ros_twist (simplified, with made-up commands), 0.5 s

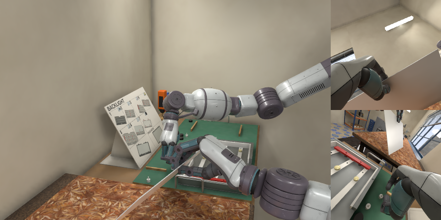R 776 108 48, 0 0 -100, 0 100 0, 6, tips 24 39 133, 27 77 135, 9 54 93. L 622 520 252, 84 -22 -50, -48 12 -87, 0, tips 22 -46 152, 30 -62 153, 5 -63 153. Base. Camera 444 1195 599, 30 -91 -28, -95 -31 -1

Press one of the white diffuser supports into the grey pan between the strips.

right_twist: {linear: {x: -0.010, y: 0.002, z: -0.046}, angular: {x: 0.00, y: 0.00, z: 0.00}}
right_gripper: {position: 0.007}
right_thumb: {thumb_x: 0.000, thumb_y: 0.000, thumb_z: 0.000}
right_index: {index_x: 0.000, index_y: 0.000, index_z: 0.000}
right_middle: {middle_x: 0.000, middle_y: 0.000, middle_z: 0.000}
left_twist: {linear: {x: 0.000, y: 0.000, z: 0.000}, angular: {x: 0.00, y: 0.00, z: 0.00}}
left_gripper: {position: 0.000}
left_thumb: {thumb_x: 0.000, thumb_y: 0.000, thumb_z: 0.000}
left_index: {index_x: 0.000, index_y: 0.000, index_z: 0.000}
left_middle: {middle_x: 0.000, middle_y: 0.000, middle_z: 0.000}
cmd_vel: {linear: {x: 0.000, y: 0.000}, angular: {z: 0.000}}
